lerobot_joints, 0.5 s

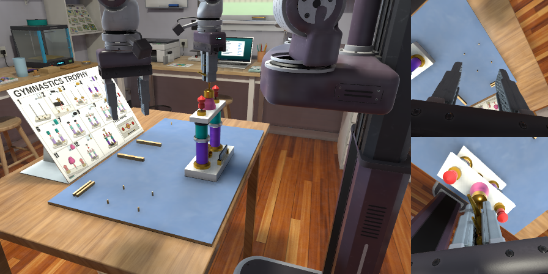R joints -36 14 20 120 0 26 166, 309 -9 288, 0 0 -100, 76 -65 0, 13. L joints 18 17 25 110 0 28 -63, 381 292 275, 0 0 -100, 71 70 0, 53. Torso joints 802. Base. Camera 40 790 471, 30 -86 -40, -94 -33 0
{"right_j1.pos": -35.9, "right_j2.pos": 14.4, "right_j3.pos": 20.2, "right_j4.pos": 119.6, "right_j5.pos": 0.2, "right_j6.pos": 25.9, "right_j7.pos": 166.0, "right_grip.pos": 14, "left_j1.pos": 17.8, "left_j2.pos": 16.8, "left_j3.pos": 25.5, "left_j4.pos": 109.7, "left_j5.pos": -0.1, "left_j6.pos": 28.0, "left_j7.pos": -63.0, "left_grip.pos": 56, "t1.pos": 802.4, "forward.pos": 0.0, "left.pos": 0.0, "turn_left.pos": 0.0}

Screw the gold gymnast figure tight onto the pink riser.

{"right_j1.pos": -35.9, "right_j2.pos": 14.5, "right_j3.pos": 20.3, "right_j4.pos": 119.7, "right_j5.pos": 0.2, "right_j6.pos": 25.5, "right_j7.pos": 166.2, "right_grip.pos": 74, "left_j1.pos": 17.8, "left_j2.pos": 16.8, "left_j3.pos": 25.5, "left_j4.pos": 109.7, "left_j5.pos": -0.1, "left_j6.pos": 28.1, "left_j7.pos": -62.9, "left_grip.pos": 56, "t1.pos": 802.3, "forward.pos": 0.0, "left.pos": -0.1, "turn_left.pos": 0.0}
